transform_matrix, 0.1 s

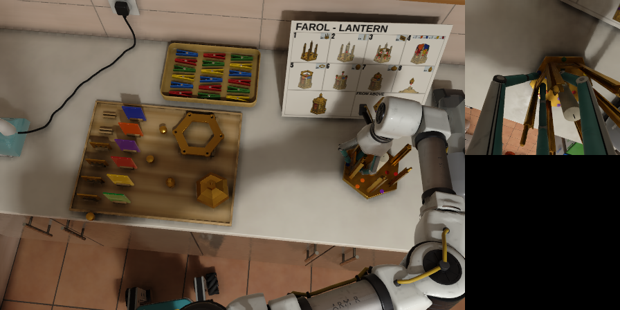R 403 -666 953, 2 3 -100, -36 -93 -4, 18, tips 0 -16 199, 13 9 199, -13 8 199. Base. Camera 63 -264 2041, 36 -6 -93, -16 -99 0
matrix: 0.934 -0.358 0.016 0.403 -0.359 -0.933 0.035 -0.666 0.002 -0.038 -0.999 0.953; gripper: 0.018; thumb: 0.000 -0.016 0.199; index: 0.013 0.009 0.199; middle: -0.013 0.008 0.199
base: 0.000 0.000 0.000

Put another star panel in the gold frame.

matrix: 0.933 -0.358 0.016 0.402 -0.359 -0.933 0.035 -0.667 0.003 -0.038 -0.999 0.955; gripper: 0.020; thumb: 0.000 -0.017 0.199; index: 0.014 0.009 0.199; middle: -0.013 0.008 0.200
